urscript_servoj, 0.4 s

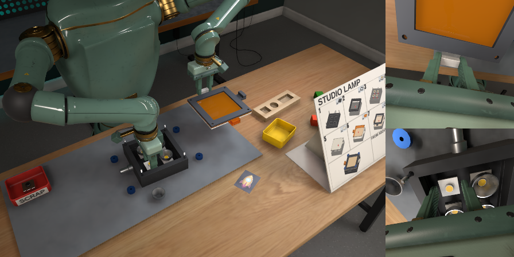R joints 107 32 -108 102 -114 89 -38, 499 -138 46, 0 0 -100, -98 18 0, 42. L joints 131 43 -122 130 124 -81 92, 392 177 113, 0 0 -100, -17 -99 0, 31. Torso joints 254. Base. Camera 1107 -466 828, -56 46 -69, 64 77 -1
servoj([1.8707, 0.5638, -1.8861, 1.7731, -1.9922, 1.5483, -0.6557]) # right
rq_move(158) # right
servoj([2.2909, 0.7540, -2.1271, 2.2690, 2.1573, -1.4155, 1.6093]) # left
rq_move(182) # left
set_torso([0.254])
set_base([0.000, 0.000, 0.0000])

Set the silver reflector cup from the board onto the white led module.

servoj([1.9947, 0.5654, -1.8869, 1.7221, -1.8920, 1.6183, -1.0537]) # right
servoj([2.2938, 0.7559, -2.1261, 2.2742, 2.1481, -1.4133, 1.6149]) # left
rq_move(206) # left
